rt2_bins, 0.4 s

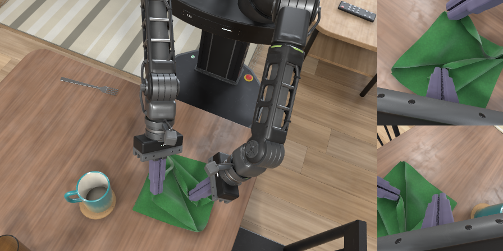R 779 97 86, 56 22 -80, 72 -60 34, 2. L 737 190 33, 27 -43 -86, -89 -45 -5, 2. Camera 1056 246 904, -50 -15 -85, -39 92 7

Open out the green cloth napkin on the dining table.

0 131 127 129 98 113 172 255 126 129 135 123 135 144 208
